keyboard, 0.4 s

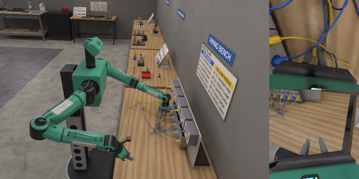R 3 965 849, 56 79 26, 42 0 -91, 33. L 320 1169 1522, -4 100 -8, -93 0 37, 24. Base. Camera 1184, 2 50 87, 100 -3 0

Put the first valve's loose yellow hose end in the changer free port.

L> d1 r2 x24
